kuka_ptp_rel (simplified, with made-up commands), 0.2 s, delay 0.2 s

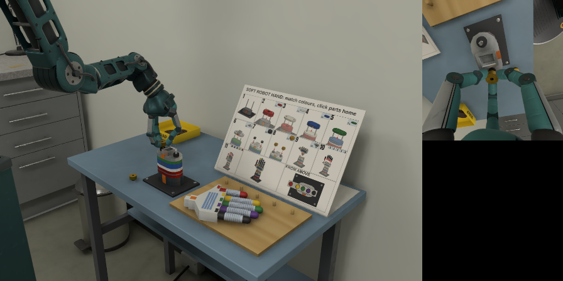R joints 6 13 76 -37 -73 -110, 477 -103 132, 0 0 -100, -35 94 0, 17, tips 0 -18 151, 14 8 151, -14 8 151. Torso joints 830. Base. Camera -506 -655 590, 86 34 -38, 37 -93 -1

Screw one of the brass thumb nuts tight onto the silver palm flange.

PTP_REL {A1 1.23, A2 6.62, A3 -11.03, A4 4.53, A5 -10.40, A6 20.39}
GRIP(2.3)
